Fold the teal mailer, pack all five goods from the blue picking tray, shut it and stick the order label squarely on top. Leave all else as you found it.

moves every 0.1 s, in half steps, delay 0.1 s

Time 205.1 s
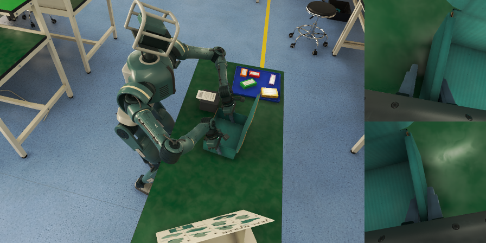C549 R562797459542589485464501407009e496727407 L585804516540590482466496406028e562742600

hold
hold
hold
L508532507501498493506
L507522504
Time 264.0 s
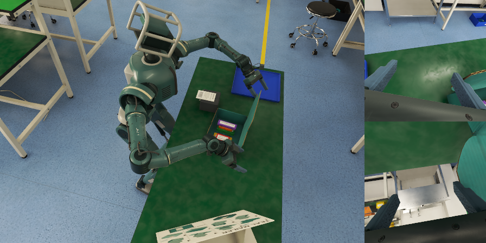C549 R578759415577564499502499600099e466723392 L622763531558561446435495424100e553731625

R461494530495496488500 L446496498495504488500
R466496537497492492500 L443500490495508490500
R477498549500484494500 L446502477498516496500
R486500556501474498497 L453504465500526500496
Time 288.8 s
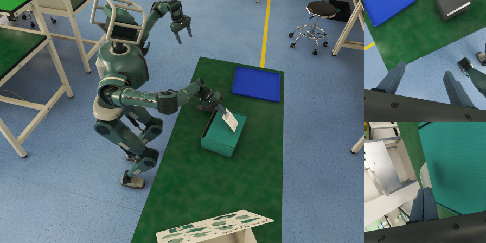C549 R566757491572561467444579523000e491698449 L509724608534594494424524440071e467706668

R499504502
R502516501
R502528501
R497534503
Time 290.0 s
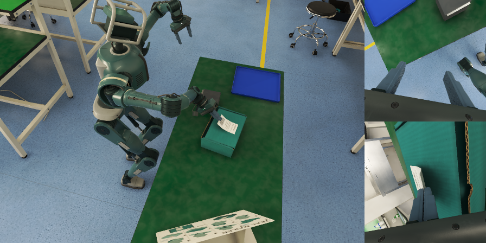C549 R562773494573560467444580522000e495706452 L509724608534594494424524440071e467706668

hold
R500500500
R497498500
R484496507
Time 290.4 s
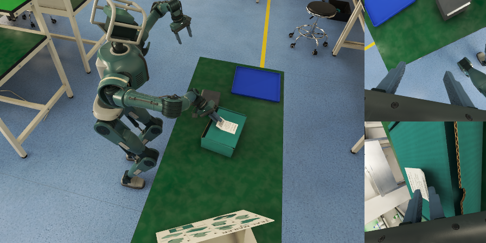C549 R562776495573560467444580522013e495708452 L509724608534594494424524440071e467706668

R471492512502500501507
R467486514503500505500
R474480509507502514517
R489472504512502529500
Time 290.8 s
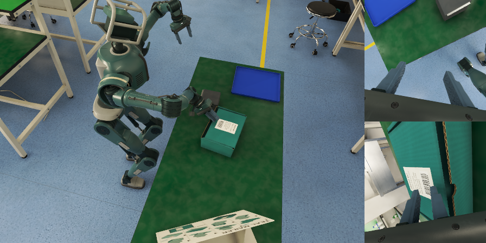C549 R557774497572562468443579523020e495707452 L509724608534594494424524440071e467706668

R507470498518500544515
R529488485524500555500
R545508478526500559513
R548516478525500553500
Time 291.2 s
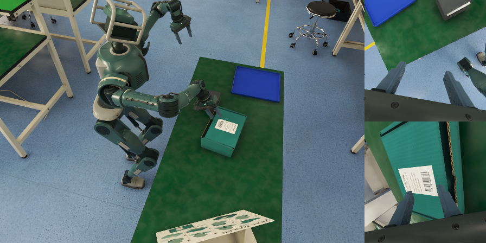C549 R559770495549584477422554532043e492703448 L509724609534594494424524440071e467706668

R544514482522500548500
R537514484519498543506
R533518486517498536500
R525524490512500526500
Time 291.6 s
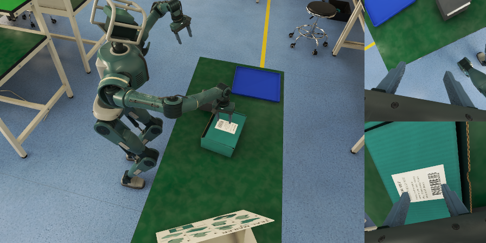C549 R569774491513599493409515538060e497711455 L509724608534594495424524440071e467706668

R512530495507500514500
R503532500
R501532498
R501526498
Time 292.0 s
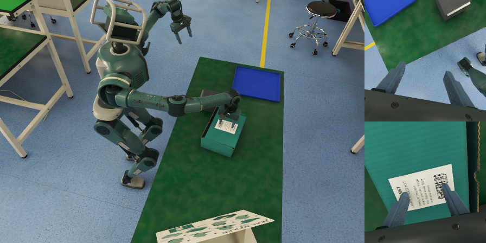C549 R573781490500600499408501538060e501718463 L509724608534594495424524440071e467706668

R500518500
hold
hold
R501476498
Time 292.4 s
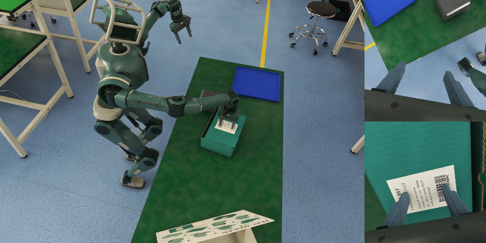C549 R573782490502600498408503539059e501719463 L509724608534594494424524440071e467706668

R503436497
R504408498
R500414500
R500450500
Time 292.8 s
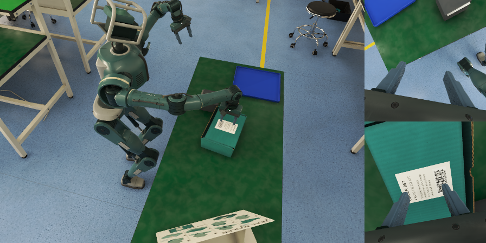C549 R573771489501600499408502538060e500713463 L509724608534594495424524440071e467706668

hold
R500500500
hold
hold
hold
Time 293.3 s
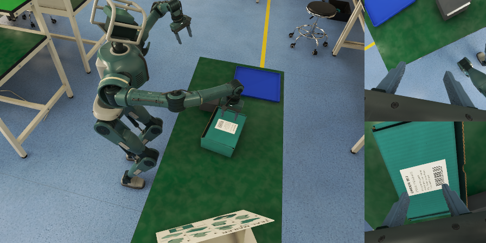C549 R573764489501600499408501539060e500710464 L509724608534594494424524440071e467706668

R501500498
hold
R501502498
hold
R500500500
hold
R491488489506506500490
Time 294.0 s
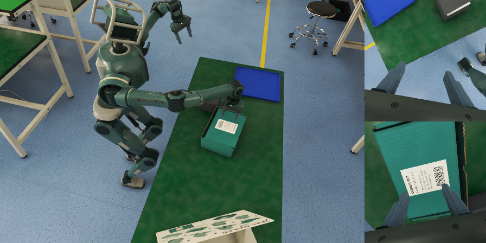C549 R573764489501600499408501539060e500710464 L509724608534594494424524440071e467706668

R475470474513516500500
R455450454523526501500e453472407
R436436437531534500500
R429426426537540500500
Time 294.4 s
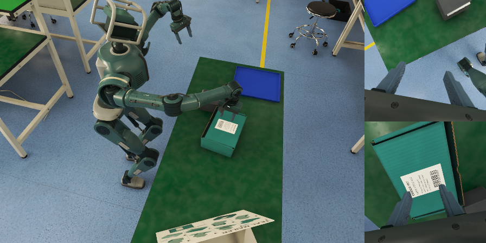C549 R568758483501600508413497549050e495707452 L509724609534594494424524440071e467706668

R433422419538542501500
R434420417538542501500
R427418419538542501500
R427418422538542501500
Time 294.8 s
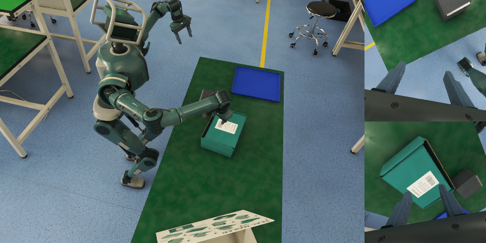C549 R553742465508594534432481570050e475705427 L509724608534594494424524440071e467706668

R433418424538542501500
R444424433536536502500
R455436445528530501500
R472456462517520502500
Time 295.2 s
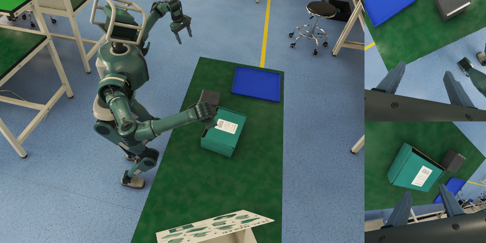C549 R537725448522581554455459579050e454708414 L509724608534594494424524440071e467706668

R487480484507508501500
hold
hold
hold
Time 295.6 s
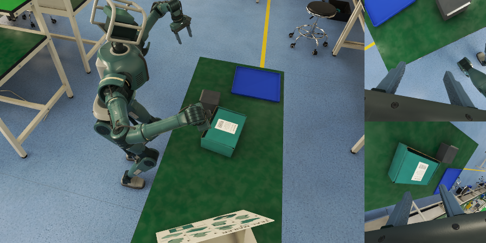C549 R533720443527576559462453579050e449709412 L509724608534594494424524440071e467706668

B501499500
B502497499
B503494498
B504490497
B505487497
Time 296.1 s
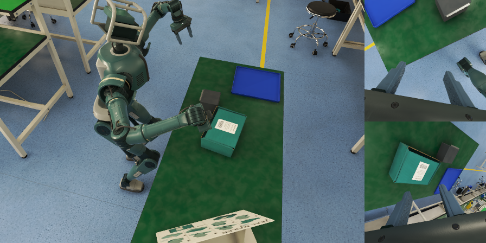C549 R534720442527577558462453580050e449709411 L510724607534594494424524440071e468706667

B507484496
B508481495
B509478494
B511475494
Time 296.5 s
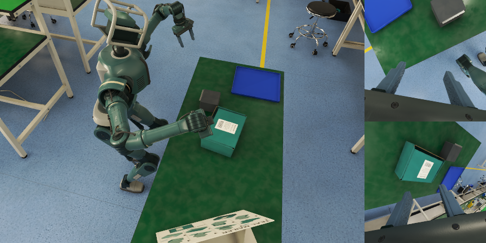C549 R535720433528577558463453580050e450709403 L513724599534594494423524441071e472706659

B512473493
B512471492
B513469492
R498500499 B514466492
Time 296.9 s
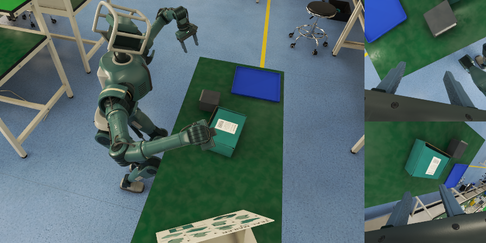C549 R536720418529577557465453581050e451709390 L518724584534594493422524443071e479706646

B515465491
B515464490
B516463490
B516462491
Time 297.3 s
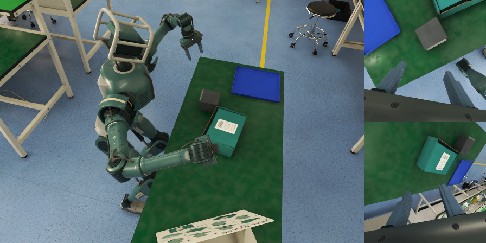C549 R538720399531577557467453582050e452709374 L524724566533594492420524445071e487706628

B516461490
B516461490
B516462490
B516462490
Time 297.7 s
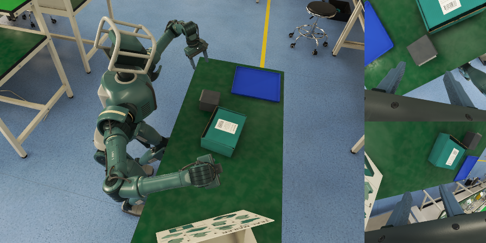C549 R539720378532577556470453583050e452709355 L531724545533594491418524448071e495706608

B516462490
B516463491
B515465491
B514466491
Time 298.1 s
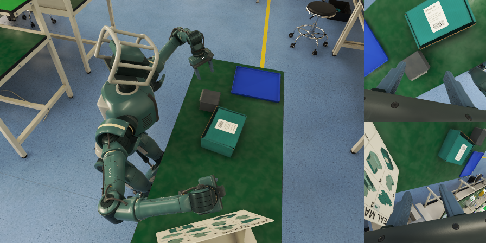C549 R540720357534577555472453584050e452709337 L536724524533594490417524450071e502706589

B513468492
B513470492
B512472493
B511474493
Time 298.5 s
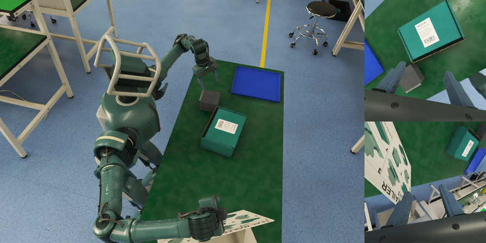C549 R540720339535577554474453584050e452709321 L541724506533594490416524452071e508706572

B509477494
B508480495
B507483496
B506486496
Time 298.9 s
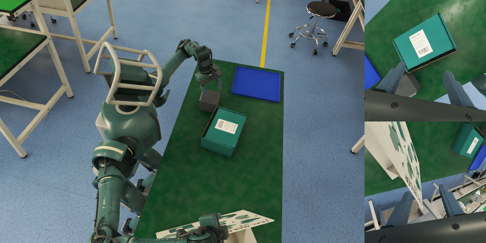C549 R539720326536576553476453585050e451709310 L543724493533594489415524454071e512706560

B505490497
B504493498
B502496499
hold
